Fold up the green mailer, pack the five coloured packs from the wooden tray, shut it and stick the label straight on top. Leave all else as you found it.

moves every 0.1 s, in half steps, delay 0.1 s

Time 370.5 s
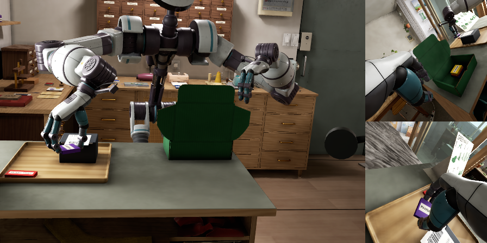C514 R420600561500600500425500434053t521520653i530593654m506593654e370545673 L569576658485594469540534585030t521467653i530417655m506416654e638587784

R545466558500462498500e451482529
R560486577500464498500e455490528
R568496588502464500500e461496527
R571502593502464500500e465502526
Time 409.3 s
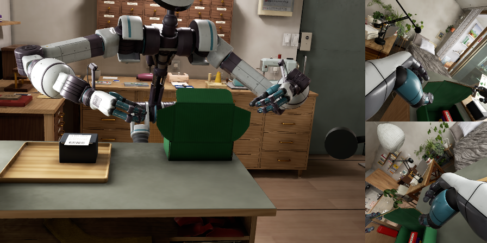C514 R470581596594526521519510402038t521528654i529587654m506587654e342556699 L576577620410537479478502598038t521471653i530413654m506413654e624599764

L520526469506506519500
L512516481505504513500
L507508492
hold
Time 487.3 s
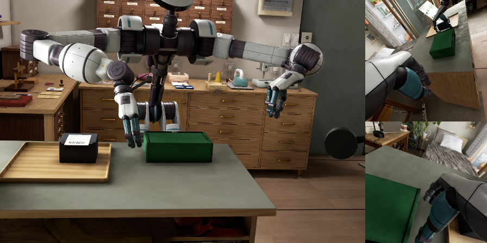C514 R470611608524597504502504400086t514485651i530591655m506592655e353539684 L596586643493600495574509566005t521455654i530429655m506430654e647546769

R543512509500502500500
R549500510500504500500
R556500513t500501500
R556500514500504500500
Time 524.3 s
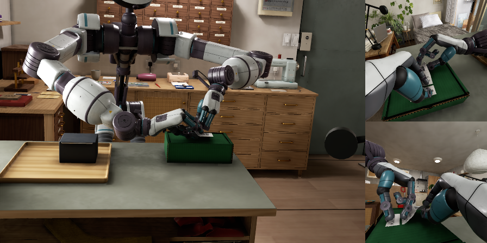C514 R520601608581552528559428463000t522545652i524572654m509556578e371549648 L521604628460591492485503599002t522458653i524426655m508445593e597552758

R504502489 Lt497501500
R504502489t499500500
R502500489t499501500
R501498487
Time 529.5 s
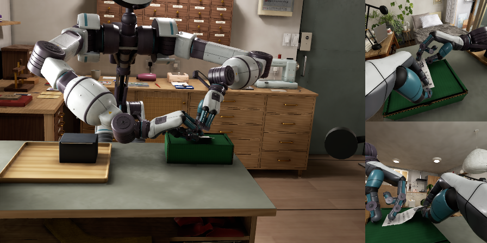C514 R520601600581552528559428463000t520548652i524572654m509556578e376548647 L521604627460591491485503599002t522458653i524426655m508445593e597552758

Lt497507501
Rt500498500 Lt497507502
hold
Rt501498500
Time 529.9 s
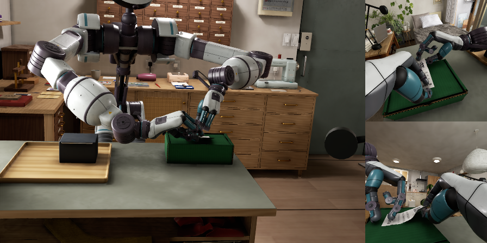C514 R520601600581552528559428463000t521546652i524572654m509556578e376548647 L521604627460591491485503599002t522458653i524426655m508445593e597552758

hold
Rt501498501 Lt497507501
hold
hold
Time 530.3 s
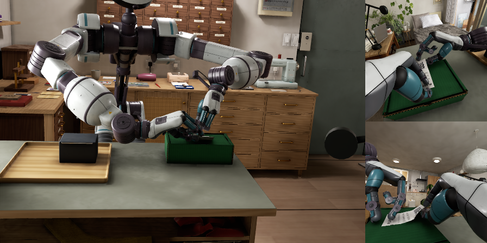C514 R521601600581552528559428463000t522544652i524572654m509556578e376548647 L521604627460591491485503599002t522458653i524426655m508445593e597552758

Rt501500500
hold
L498508502t496507501
L500502502
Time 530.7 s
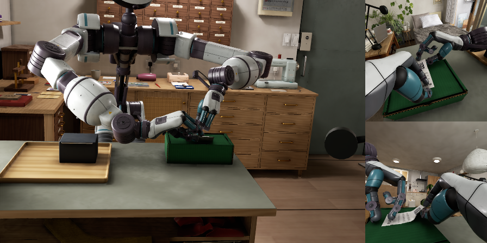C514 R520601600581552528559428463000t522545652i524572654m509556578e376548647 L521604627460591492485503599002t522458653i524426655m508445593e597552758

Rt500501500 L502496502500498500500
L506494499
R499500506 L507492496500498500500
R496498511 L511492494500498500500t502496499
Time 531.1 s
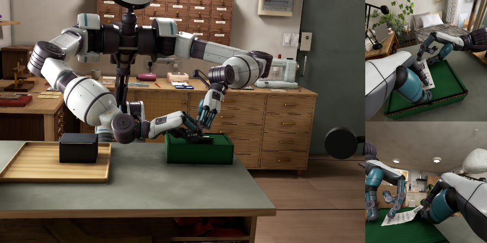C514 R521601600581552528559428463000t522545652i524572654m509556578e376548647 L522603627460591491484502599009t518465654i524426655m508445593e597552758

R495500513 L507496496500498500500t503494499
R493500514
R493502514
R493502514 L500500500
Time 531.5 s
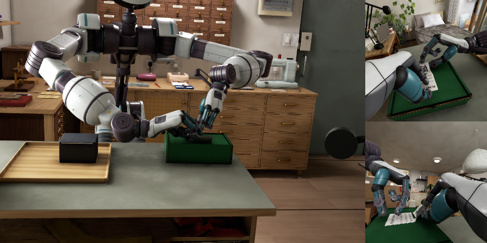C514 R519601603581552527559428463000t522545652i524572654m509556578e373548647 L523602627460591491483502599003t521459653i524426655m508445593e597551758

R494502511i501500500
R497502505t500499500
hold
hold
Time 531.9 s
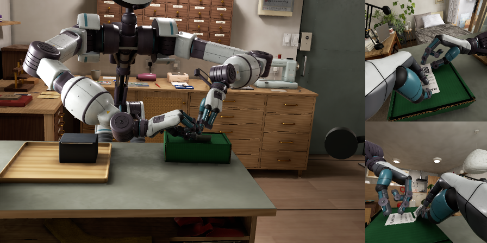C514 R519601604581552528559428463000t522545652i525572654m509556579e371549647 L523602626460591491483502599003t521459653i524426655m508445593e597551758

hold
Ri500499499
hold
R498500500i499499500 L498502498
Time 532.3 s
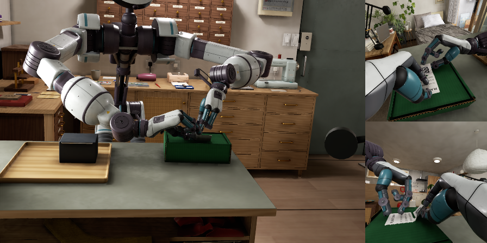C514 R519601604581552528559428463000t522545652i525572654m509556579e372549647 L523602626460591491483502599003t521459653i524426655m508445593e597551758

hold
hold
hold
L519498502
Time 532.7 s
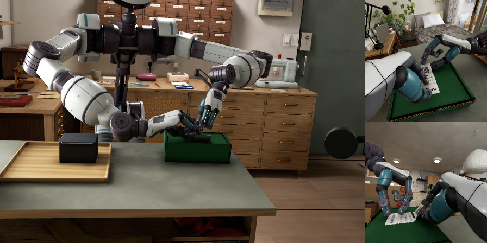C514 R518601604581552528559428463000t522545652i524572654m509556578e371549647 L523603626460591491483502599003t521459653i524426655m508445593e597552758

L540496504
L552496505e510486527
R500500502 L555500507
L552500505
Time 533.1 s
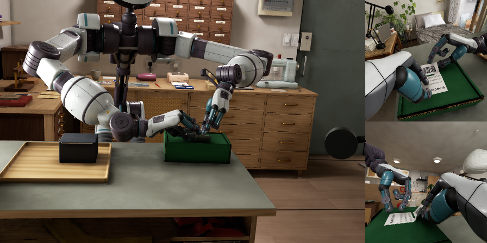C514 R518601604581552528559428463000t521545652i524572654m509556578e371548647 L532602627460591491483503599003t521459653i524426655m508445593e598549763

L548504504
Rt500500501 L533508501
R500500500 L516516501
R500494500 L504512501
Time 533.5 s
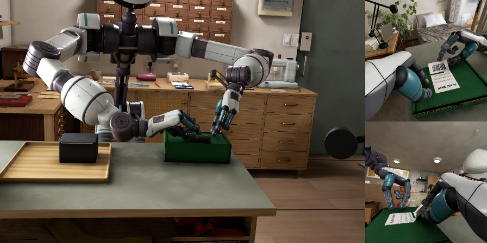C514 R518601604581552528559428463000t521546653i524572654m509556578e371548647 L539604628460591491483502599003t521459653i524426655m508445593e599550766

R500490498
R500488498t500499500 L500504500t500499500
R500490498
R502490500
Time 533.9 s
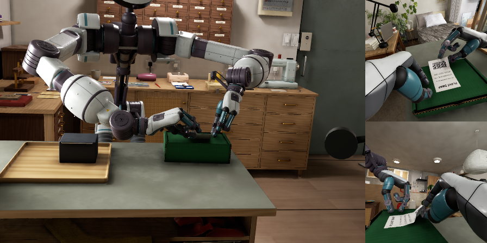C514 R518599604581552528559428463000t521545653i524572654m509556579e371547647 L539604628460591491483502599002t522458653i524426655m508445593e599550766

R500490498
R500494498
Rt501500499 Lt499500500
hold
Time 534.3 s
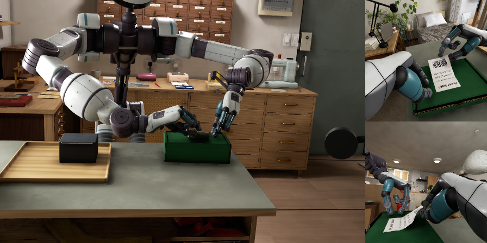C514 R518597604581552528559428463000t521544653i524572654m509556579e371546647 L539604628460591491483502599002t522458653i524426655m508445593e599550766

hold
hold
Rt500501500
R500498502 L500504498
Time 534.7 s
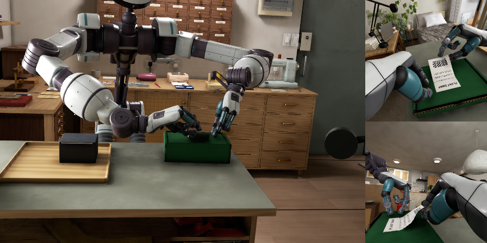C514 R518597604581552528559428463000t522544652i524572654m509556578e371546647 L539604628460591491483502599002t522458653i524426655m508445593e599550766

R499492506 L500506498
R498488509 L500508498
R498488509
R500488508
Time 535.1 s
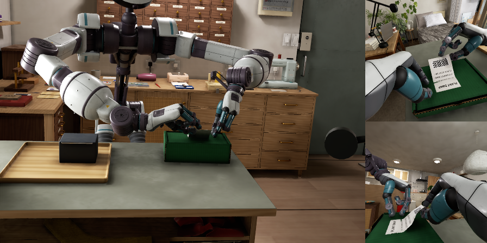C514 R518595606581552528559428463000t522545652i524572654m509556578e369545647 L539604628460591491483502599002t522458653i524426655m508445593e599550766

R501488506t499501500 Lt498499500
R501490504t499502500
R500490502
Rt500503499
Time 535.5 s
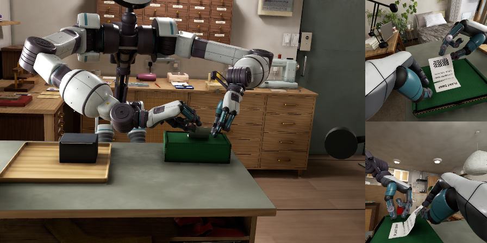C514 R518593607581552528559428463000t521543653i524572654m509556578e368544647 L539604628460591491483502599002t522458653i524426655m508445593e599550765

R500496498
Rt500504499 Lt498501500
Rt500504499
Rt500505499
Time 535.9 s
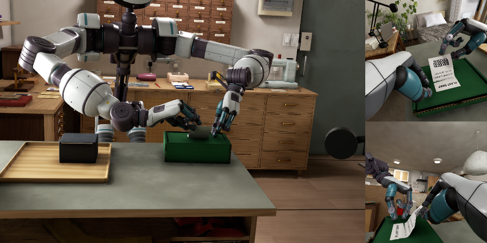C514 R518593607581552528559428463000t521543653i524572654m509556578e367544647 L539604628460591491483502599001t522457653i524426655m508445593e599550765

hold
R500496498 Lt497501500
R500494498
R501492496t500505498 Lt497502500
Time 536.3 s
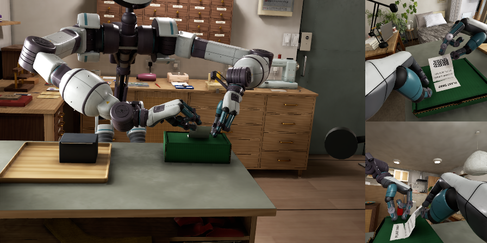C514 R518592607581552528559428463000t521544653i524572654m509556578e367544647 L539604628460591491483502599001t522457653i524426655m508445593e599550765

R501492496t500505498
R502492498
Lt497504501
R500496498
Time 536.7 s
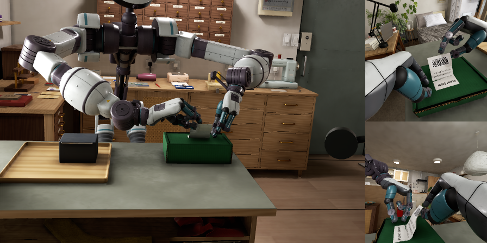C514 R519591607581552528559428463000t521546652i524572654m509556579e367543647 L539604627460591491483502599000t522456652i524426655m508445593e599550765

Rt500499500i500501500m500500502 Lt497505501
Rt500495501i500502500m500499506 Lt497506501
Rt500494502i500503501m500496507
Rt500495501m500500506 Lt497507501
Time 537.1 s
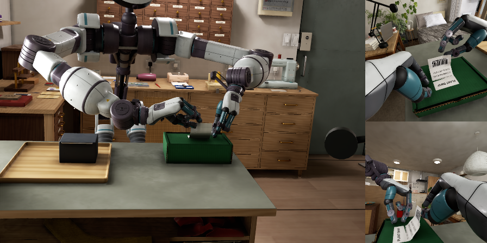C514 R518591607581552528559428463000t521544652i524574654m509554584e367543647 L539604627460591491483502599000t522456652i524426655m508445593e599550765

Rt500497501m500500503 L500504502t496510501i499497500
Rm500500503 L502492502t496514501i499494500
Rm500500503 L505480497502500500500t497518501i499491500
Ri499501500 L509470478511502502500t500513500i499492500
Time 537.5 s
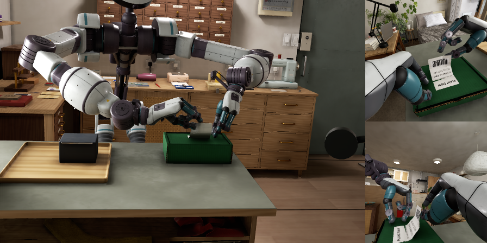C514 R519591607581552528559428463003t521541653i524575655m509554588e367543647 L539603627460591491483502598015t518469653i523420655m508445593e599550765

Rm500500503 L511466457519504504500t502502500e484480436
Rm500500503 L510468443526504505500t503497500
L507470439527504502500t502495500
Rm500500502 L497476449523504503500
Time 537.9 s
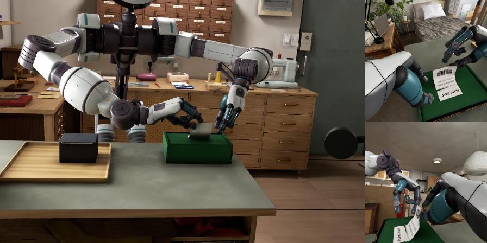C514 R518591607581552528559428463004t521541653i524576655m509554591e367543647 L541596618457590507486485598020t521471653i523415655m509445593e594546750

L488482462517504503500
Rm500500501 L477492478510502500500
L469494490
L466500495
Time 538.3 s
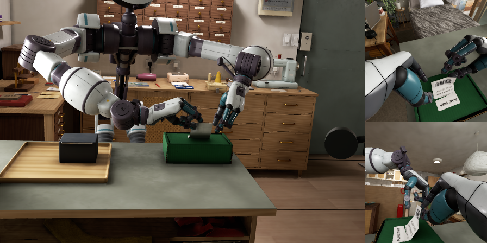C514 R518591607581552528559428463004t521541653i524576655m509554593e367543647 L537593613457589516488477597018t521469653i523415655m509445593e590545740

L466502495
L466502495e493496487
L466500495e493494487
L469500497e496494493
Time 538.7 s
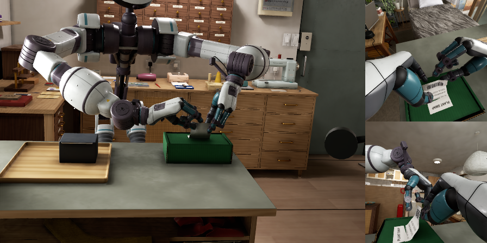C514 R518591607581552528559428463004t521541653i524576655m509554593e367543647 L530593612457589515488477597018t521469653i523415655m509445593e589545738

L473502498
L484502499
hold
L500500500
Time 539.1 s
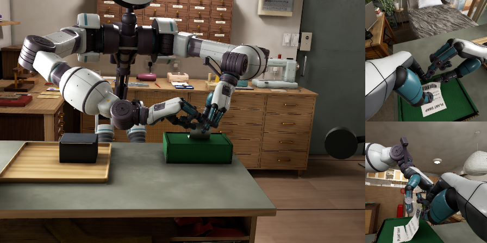C514 R518591607581552528559428463004t521541653i524576655m509554593e367543647 L526594612457589515488477597018t521469653i523415655m509445593e588544737

hold
hold
hold
Lt500496500i500503500
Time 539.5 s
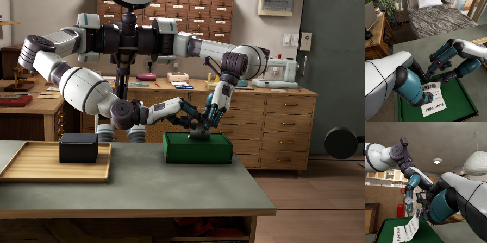C514 R518591607581552528559428463004t521541653i524576655m509554593e367543647 L527594612457589515488477597018t521469653i523415655m509445593e588544737

Lt500495500i500504500
Lt500495500i500504500
Lt500495500i500504500
Lt500496500i500504500
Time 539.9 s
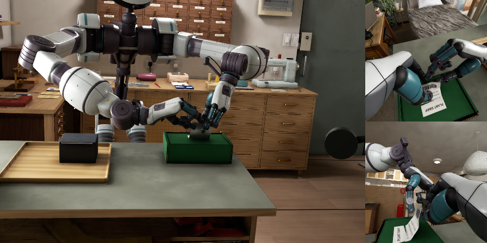C514 R518591607581552528559428463004t521541653i524576655m509554593e367543647 L527594612457589515488477597011t521464653i523420655m509445593e588544737

Lt500496500i500505500
Lt500496500i501505500
Lt500495500i501505500
Lt500495500i501505500
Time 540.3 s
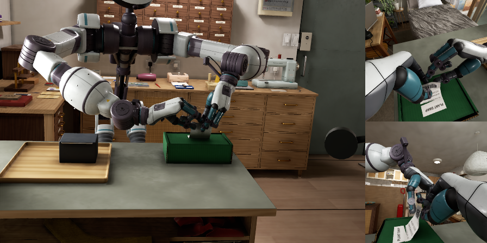C514 R518591607581552528559428463004t521541653i524576655m509554593e367543647 L527594612457589515488477597003t521459653i524425655m508445593e588545737

Lt500495500i500505500
Lt500495500i500505500
Lt500495500i500505500
Lt500495500i501505500
